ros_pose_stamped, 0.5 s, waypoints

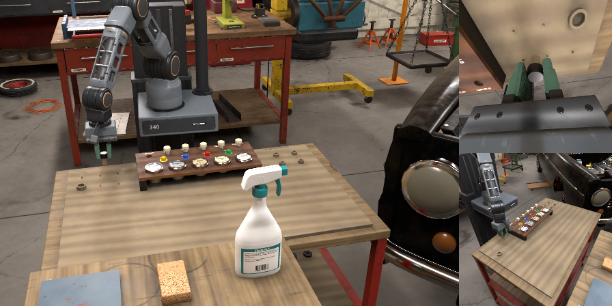R 434 -221 118, 1 -1 -100, 6 -100 1, 24. Base. Camera 1925 -63 845, -88 15 -45, 17 98 0
pose: {position: {x: 0.4337, y: -0.2205, z: 0.1180}, orientation: {x: 1.000, y: 0.028, z: 0.002, w: 0.007}}
gripper: {position: 0.0236}
base: {forward: 0.0000, left: 0.0000, turn_left: 0.000}

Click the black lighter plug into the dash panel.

pose: {position: {x: 0.3848, y: -0.1071, z: 0.1166}, orientation: {x: 1.000, y: 0.029, z: 0.000, w: 0.005}}
gripper: {position: 0.0113}
